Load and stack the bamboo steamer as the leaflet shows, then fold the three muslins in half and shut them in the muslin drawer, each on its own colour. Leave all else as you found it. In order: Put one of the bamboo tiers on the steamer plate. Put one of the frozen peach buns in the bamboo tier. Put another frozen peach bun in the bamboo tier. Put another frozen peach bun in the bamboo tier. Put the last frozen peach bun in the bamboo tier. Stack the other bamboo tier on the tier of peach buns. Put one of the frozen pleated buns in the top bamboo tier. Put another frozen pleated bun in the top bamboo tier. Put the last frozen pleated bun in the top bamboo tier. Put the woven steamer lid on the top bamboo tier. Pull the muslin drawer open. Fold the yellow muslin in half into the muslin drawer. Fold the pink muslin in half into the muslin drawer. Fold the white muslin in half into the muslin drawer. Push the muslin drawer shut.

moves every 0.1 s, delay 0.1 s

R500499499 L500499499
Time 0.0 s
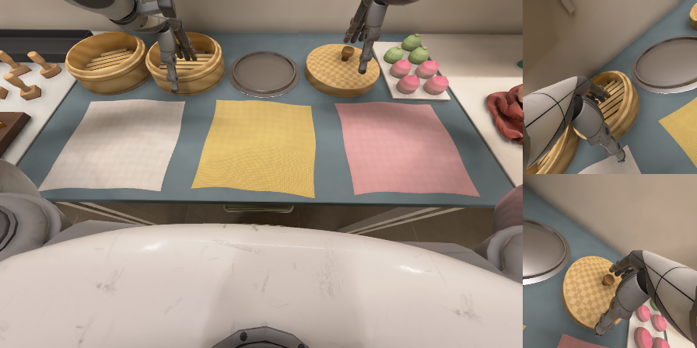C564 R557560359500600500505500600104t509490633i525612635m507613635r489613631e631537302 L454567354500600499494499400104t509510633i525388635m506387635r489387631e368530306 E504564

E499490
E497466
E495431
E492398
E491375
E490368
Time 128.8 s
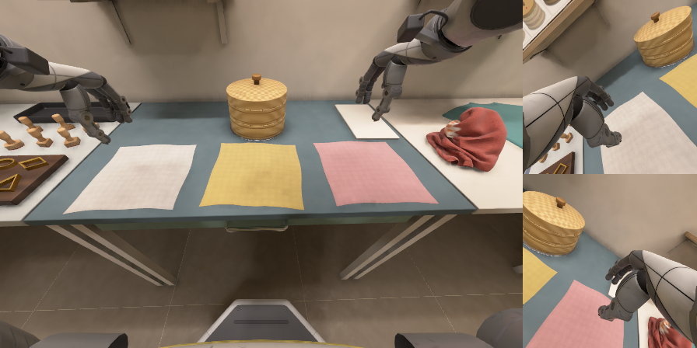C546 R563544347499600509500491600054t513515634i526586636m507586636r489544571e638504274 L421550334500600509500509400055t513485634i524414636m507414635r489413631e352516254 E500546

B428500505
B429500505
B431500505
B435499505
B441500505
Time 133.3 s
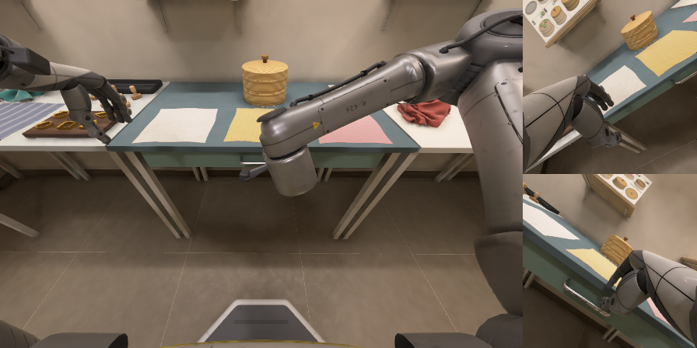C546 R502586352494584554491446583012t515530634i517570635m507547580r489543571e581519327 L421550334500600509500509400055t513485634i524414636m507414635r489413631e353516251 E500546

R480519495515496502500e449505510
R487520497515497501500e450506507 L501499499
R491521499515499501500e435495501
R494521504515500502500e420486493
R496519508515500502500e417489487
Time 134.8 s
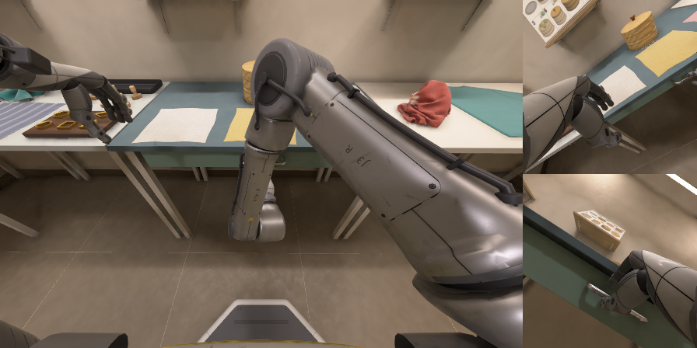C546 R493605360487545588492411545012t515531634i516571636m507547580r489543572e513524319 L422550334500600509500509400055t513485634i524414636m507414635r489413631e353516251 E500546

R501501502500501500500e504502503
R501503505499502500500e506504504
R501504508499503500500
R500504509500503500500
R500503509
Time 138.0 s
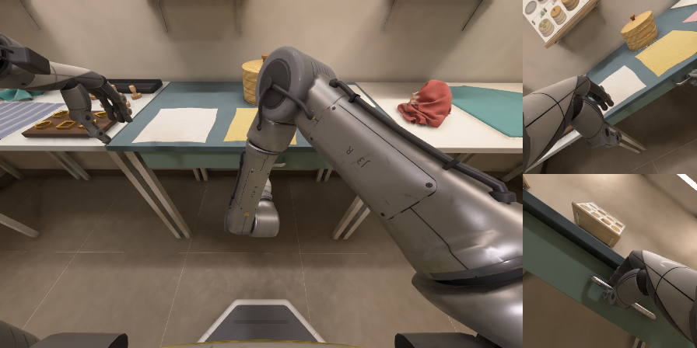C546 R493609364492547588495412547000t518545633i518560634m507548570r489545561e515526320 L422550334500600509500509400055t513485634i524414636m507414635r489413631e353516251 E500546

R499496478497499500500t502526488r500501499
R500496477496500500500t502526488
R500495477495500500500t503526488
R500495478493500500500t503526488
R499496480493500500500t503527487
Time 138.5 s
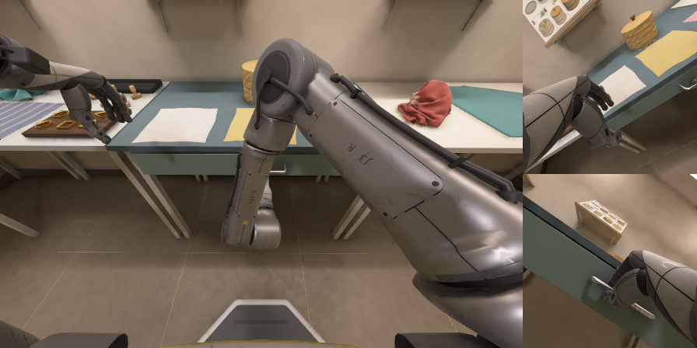C546 R493608354492554583494416554000t518544633i518559634m507549568r489546560e514523319 L422550334500600509500509400055t513485634i524414636m507414635r489413631e353516251 E500546

R499496480493500499500t503527487
R499496479493499499500t503527487e503491499
R499496479492499499500t503527487e506491500
R500497479492500500500t503527487
R500496478493500500500t502527487i504476488
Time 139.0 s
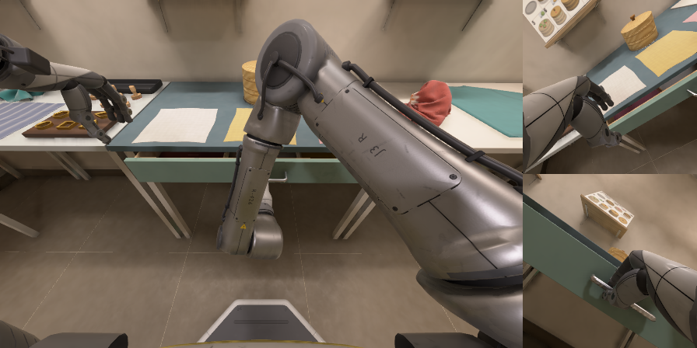C546 R493609344493565576493424565000t518545633i518559634m507549568r489546560e516519319 L421550334500600509500509400055t513485634i524414636m507414635r489413631e353516251 E500546

R501496477493500500500t502526488
R501496476493499499500t502526488e497491495
R501497475493500499500t503526488e489489490
R501497476494500499500t503526488e488489490
R501496476494500500500t503525488e493491493
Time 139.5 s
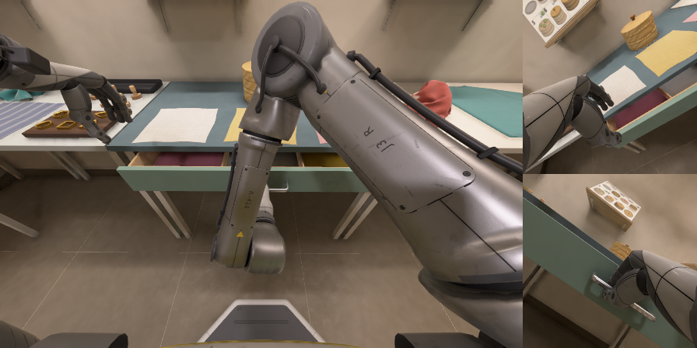C546 R493609333493574567492432573000t518546633i519559634m507549568r489546560e513516316 L422550334500600509500509400055t513485634i524414636m507414635r489413631e353516251 E500546

R500496477493500500500t503525488e500493497
R500495478493500499500t503525488
R500495479494500499500t503525488e497489495
R500495479494499499500t503525488e495490492
R500495482495499500500t503525488e497492494
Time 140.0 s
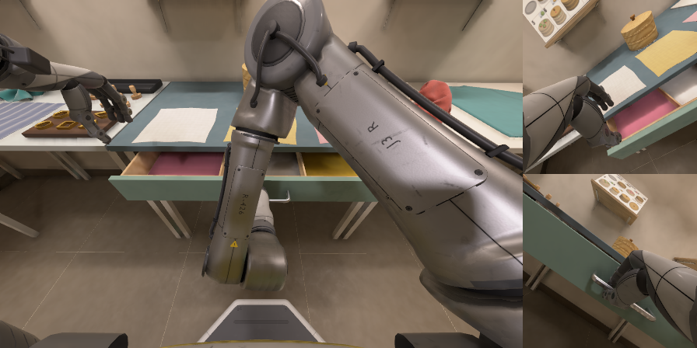C546 R493609324494580560492440580000t518546633i519559634m507549568r489546560e512513315 L422550334500600509500509400055t513485634i524414636m507414635r489413631e353516251 E500546

R500495487497500500500t503525488
R500496493t503525487
Rt503525488
Rt503525488
Rt503525488
Rt503525488
R500495496t502521490i503480490
R501494495t502518492i502482492
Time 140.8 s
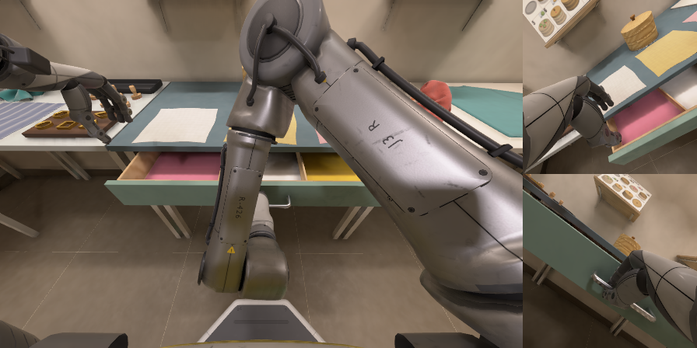C546 R493609321495582556491443582000t518546633i519559634m507549568r489546560e511512314 L422550334500600509500509400055t513485634i524414636m507414635r489413631e353516251 E500546

R501495493499500500500t502517493i502484493
R501496491t502516493i503486494
R501496488499500500500t502515494i503487495
R501495486499500500500t501515494i502487495e502504503
R500495485498500500500t501514495i501487495e504505504
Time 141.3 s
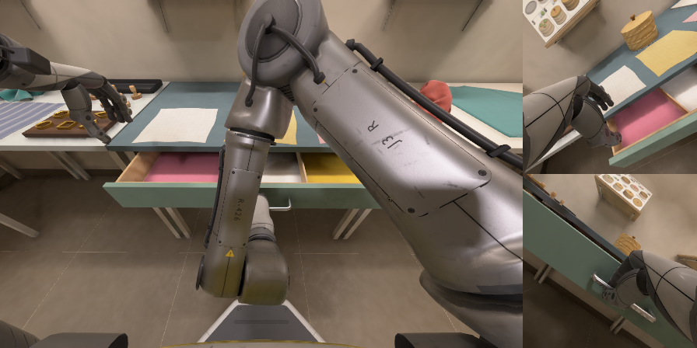C546 R493609317495583555491445583000t518545633i519559634m507548568r489546560e510513314 L422550334500600509500509400055t513485634i524414636m507414635r489413631e353516251 E500546

R500496485t502514495i501487495
R501496486499499500500t502515494i502488495
R501496487499499500500t502514494
R501496489499500501500t502514494
R501497492t502514494e504504505
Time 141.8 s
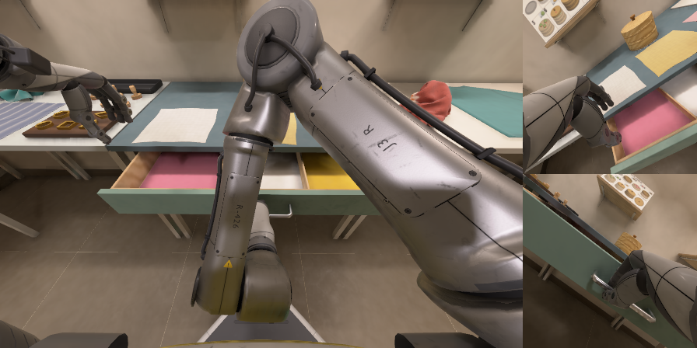C546 R493609312495585553491447584000t518544633i518559634m507548568r489546560e509516314 L422550334500600509500509400055t513485634i524414636m507414635r489413631e353516251 E500546

Rt502514495i502489496e506504506
R501496497500500500500t502514495
hold
hold
B499500500
B490500500
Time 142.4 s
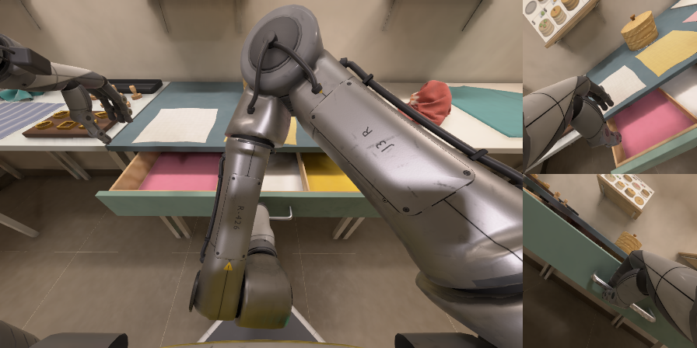C546 R493609311495585552491448585000t518545633i518559634m507548568r489546560e510517315 L422550334500600509500509400055t513485634i524414636m507414635r489413631e353516251 E500546

B476500500
Rt501512495i502487495 B464500500
B463500500
B473500500
R501497500
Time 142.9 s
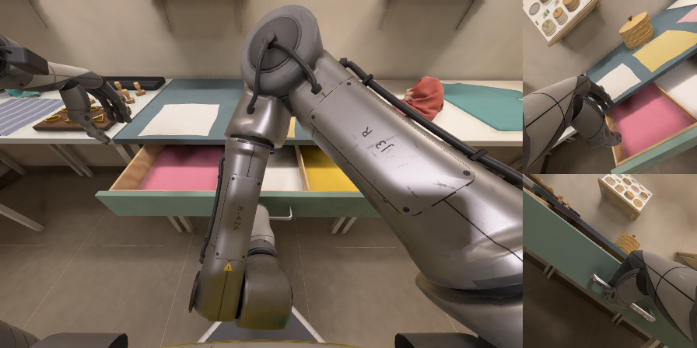C546 R493609310495585552491448585000t518544633i518560635m507548568r489546560e510517316 L422549334500600510500510400055t513485634i524414636m507414635r489413631e353516251 E500546

Rt502515494i502489495
hold
Rt502515494i501494497
Rt502515494i501494498
R501497499500500500500t502515494
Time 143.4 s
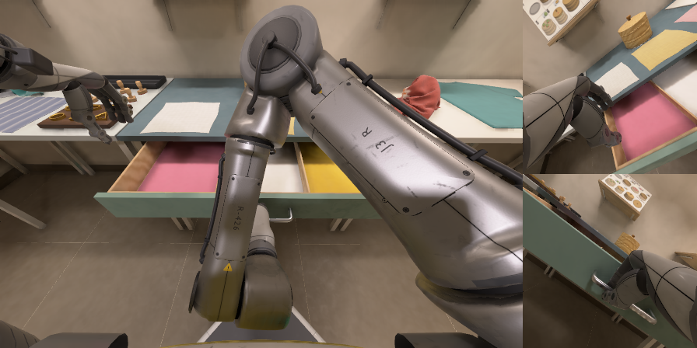C546 R493609310495585552491448585000t517543634i518556633m507548568r489546560e510517315 L422550334500600509500509400055t513485634i524414636m507414635r489413631e353516251 E500546

Rt502516494
Rt502516494
Rt502515494
Rt502515494
R501499499t502515494
R501500499t502515494 L501498499
Rt502516494e500499501 L501496499e500497500
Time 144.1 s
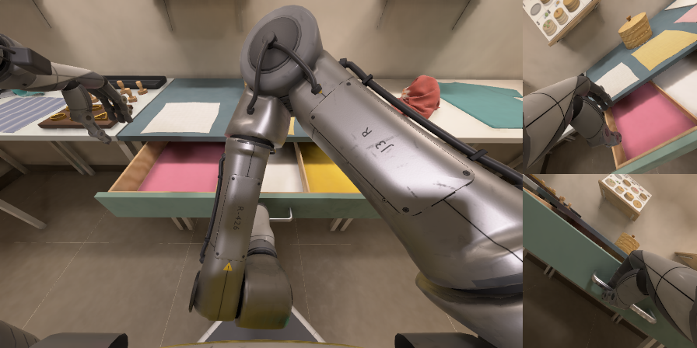C546 R493610310495585552491448585000t518544633i518557633m507548568r489546560e510518315 L422550334500600509500509400055t513485634i524414636m507414635r489413631e353516251 E500546

Rt502516494e499499501 L501493499e500494500
Rt502515494e497499501 L501489499e500491500
Rt502515494e496499501 L501487499e500489500
Rt502515494e496498501 L501485499e500486500
Re495498501 L501483499e500484500
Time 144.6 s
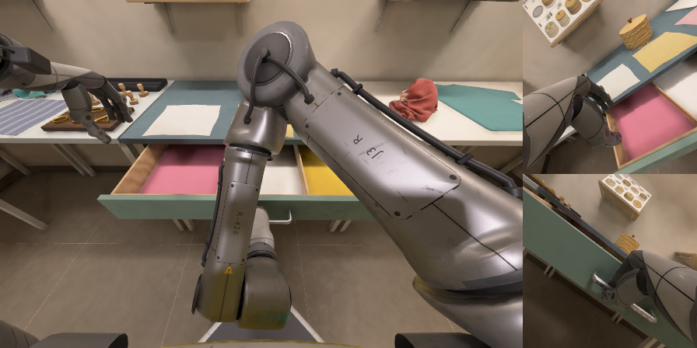C546 R493613310495585552491448585000t518544633i518557634m507548568r489546560e509521316 L422550334500600509500509400055t513485634i524414636m507414635r489413631e353516251 E500546

Rt502515494e495498501 L501481499e500482500
Rt502515495i502490496e495499501 L501479499e500480500
R501499499t502514495e495498500 L502478499e500478500
Rt502515495e495498500 L502476499e500478500
Rt502515494e495497500 L501476499e500479500
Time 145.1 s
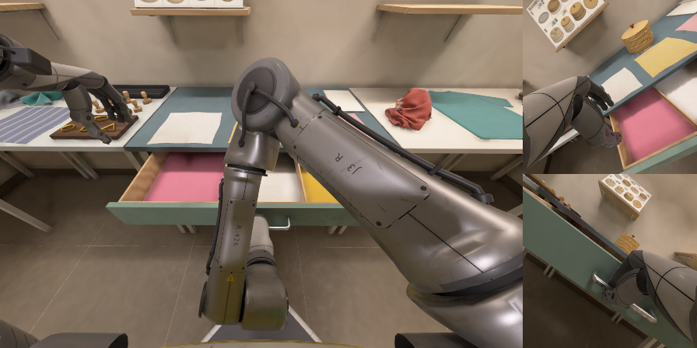C546 R493624310495585552491447585000t518544633i519556634m507548568r489546560e505532316 L422550334500600509500509400055t513485634i524414636m507414635r489413631e353515251 E500546

Ri501489496e496497499 L501476499e500479500
Re496497499 L501476499e500480501
Rt502514495e497496499 L501476499e500480501
Rt502515494e497496499 L501477499e500479500
Rt502515494e498496499 L501478499e500479500
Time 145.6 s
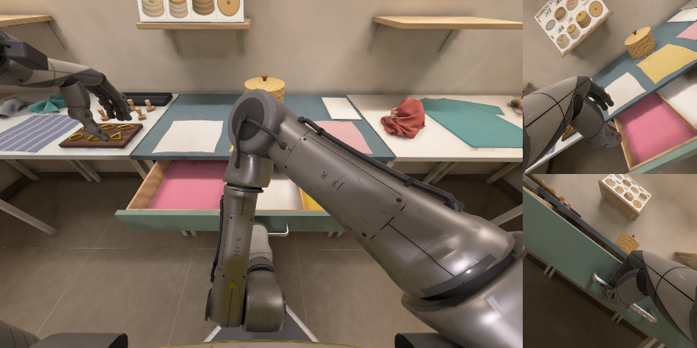C546 R493635310495585552491448585000t518544633i518556634m507548568r489546560e503542315 L422549334500600509500509400055t513485634i524414636m507414635r489413631e353515252 E500546

R501498499t502515494e498496499 L502480498e500479499
Rt502515494e498495498 L501483499e500480499
Rt502515494e499496498 L501484499e499483499
R501497499t502515494e499496499 L501486499e499487500
Rt502515494 L501489499e500490500
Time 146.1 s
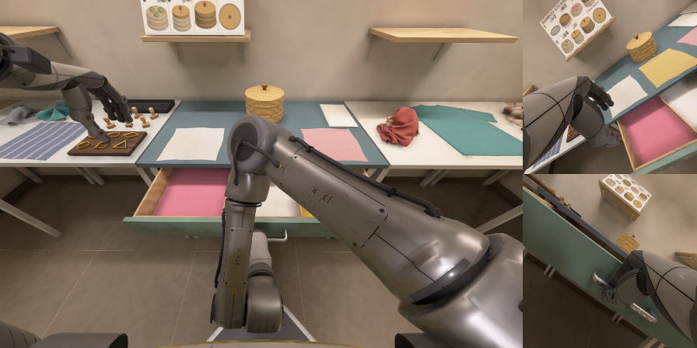C546 R493644310495585552491448585000t518544633i518556634m507548568r489546560e502550314 L422550334500600509500509400055t513485634i524414636m507414635r489413631e353516251 E500546

Rt502515494i502489495 L501492499e500494500
Rt502515494 L501494498e500497500
Rt502515494
Rt502515494
Rt502515495
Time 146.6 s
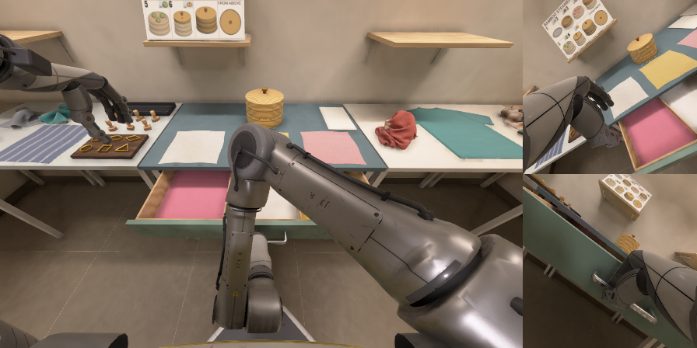C546 R493647310495585552491448585000t518544634i518556634m507548568r489546560e501553314 L422550334500600509500509400055t513485634i524414636m507414635r489413631e353516251 E500546

Rt502515495
Rt502515494
Rt502516494
Rt502516494 B498500500
B495500500
B493500500
Rt501514495i502487495 B492500500
Rt501513495 B490500500
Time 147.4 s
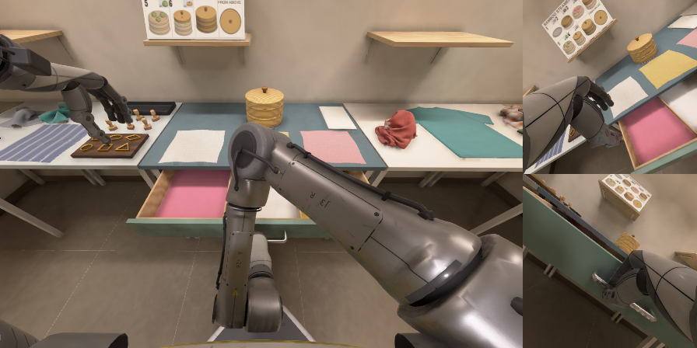C546 R493647311495585552491448585000t518546633i518558634m507549568r489546560e502553313 L422550334500600509500509400055t513485634i524414636m507414635r489413631e353516251 E500546

B490500500
Rt501513495i503485494 B490500501
Rt501513495 B491500501
Rt501514495 B493500500
Rt501514495 B496500500
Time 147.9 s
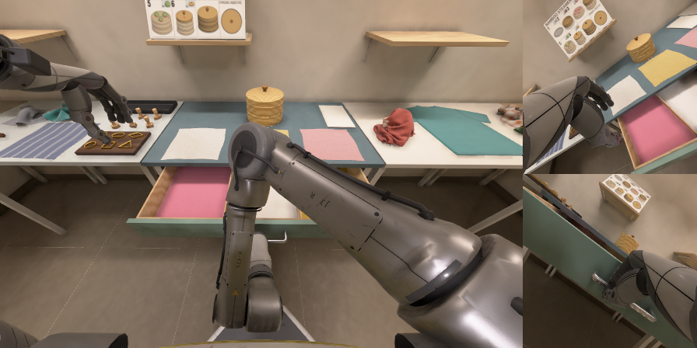C546 R493647311495585552491448585000t518545633i519558634m507549568r489546560e502553314 L422550334500600509500509400055t513485634i524414636m507414635r489413631e353516251 E500546

Rt501514495
Rt501514494
Rt501514494
Rt501514494
Rt501514495
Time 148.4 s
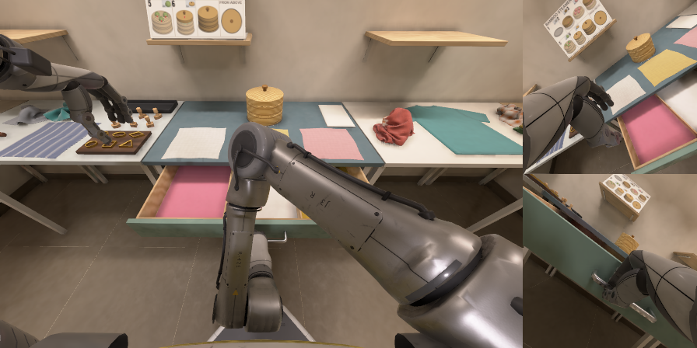C546 R493647311495585552491448585000t518545633i519557634m507549568r489546560e502553314 L422550334500600509500509400055t513485634i524414636m507414635r489413631e353516251 E500546

Rt501514495
Rt501514495
Rt501514495
Rt501514495
Rt501514494i501485493
Rt502514494i502485493
R501499499t501507497i502492497
Rt500500501i501500500
Ri500501500
Rt500499500i500501500
Ri500501500
Rt500499499i500501500
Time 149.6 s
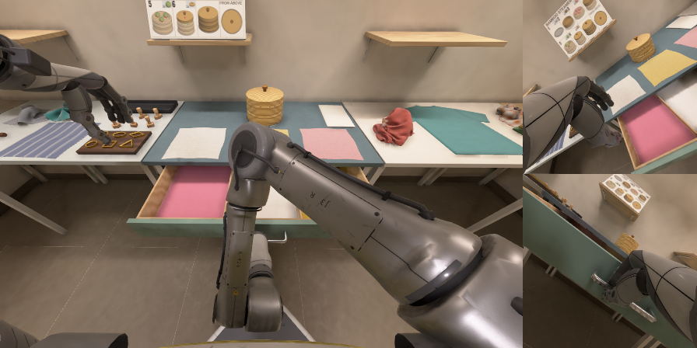C546 R493647311495585552491448585000t517543635i519559635m507548568r489546560e502553314 L422550334500600509500509400055t513485634i524414636m507414635r489413631e353516251 E500546

Rt499495499i499505500m500500501r500500501
Rt498490500i498510500m500500502r500498505
Rt498489501i498510501m500499508r500499506
Ri499506501m500499505r500499506
Rm500499507r500499506
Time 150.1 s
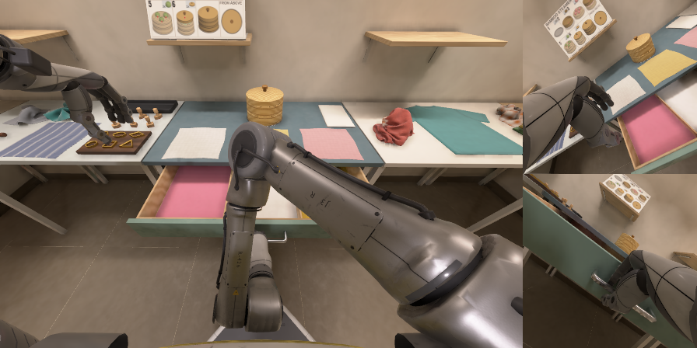C546 R493647311495585552491448585008t516534634i517568635m507548571r489545564e502553314 L422550334500600509500509400055t513485634i524414636m507414635r489413631e353516251 E500546

Rt500499500i499500500m500500506
Rr500499503
hold
hold
R501497497e503502501 L503501502t500499500r500503500
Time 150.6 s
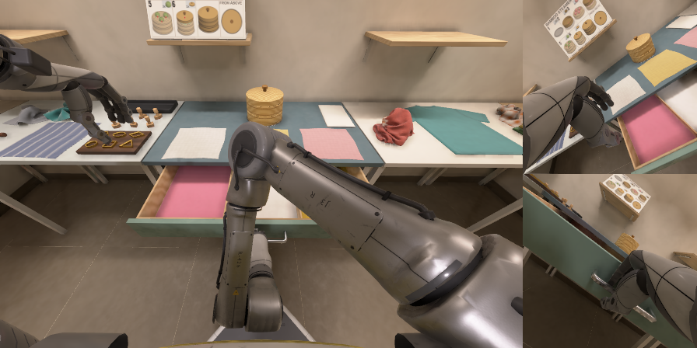C546 R493647311495585552491448585012t515531634i516571636m507547579r489543571e502553314 L422550334500600509500509400055t513485634i524414636m507414635r489413631e353516251 E500546

R501493494e506500505 L506503506t500494500i500503500m500502500
R501486492e506496505 L511508513t500498500i500501500r500501500
R502478492499500500500 L515512519t500497500i500502500r500501500
R503465494494501500500e521472514 L517515524499501500500t500501500
R503454497490502499500e542463526 L518516526
